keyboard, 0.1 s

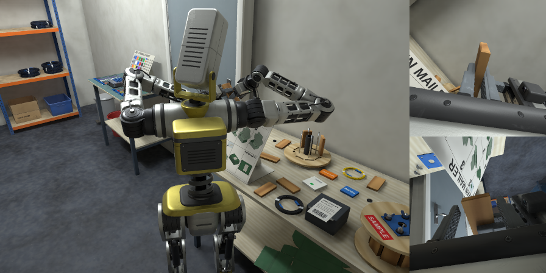R 137 476 1331, -43 71 55, -79 0 -62, 64. L 111 451 1364, 79 0 61, 41 -74 -53, 11. Base. Camera 1620, -1 46 89, 100 2 0

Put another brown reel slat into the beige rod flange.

R> r1 L> x11
